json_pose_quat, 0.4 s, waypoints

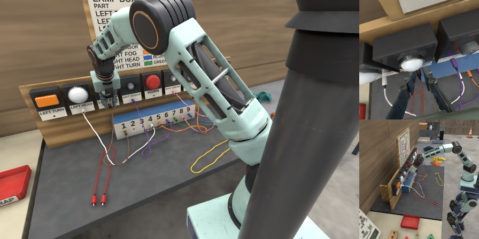R 651 327 198, 50 7 -86, 15 -99 0, 25. Base. Camera -158 268 558, 81 -28 -52, -33 -94 -1
{"arm": {"position": [0.651, 0.327, 0.198], "rotation": [0.019, -0.963, -0.071, -0.260], "gripper": 0.025}, "base": [0.000, 0.000, 0.000]}

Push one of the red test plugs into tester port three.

{"arm": {"position": [0.648, 0.328, 0.202], "rotation": [0.017, -0.963, -0.070, -0.258], "gripper": 0.028}, "base": [-0.001, 0.000, 0.000]}
